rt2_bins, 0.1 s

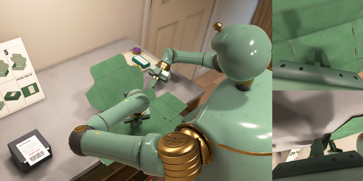R 533 -192 25, -15 81 -57, -98 -19 0, 0. L 415 19 18, 19 -20 -96, -48 -88 9, 16. Base. Camera -131 626 954, 50 -55 -67, -68 -73 8

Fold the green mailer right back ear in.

0 118 128 131 127 129 124 255 128 128 128 128 128 128 217 128 128 128
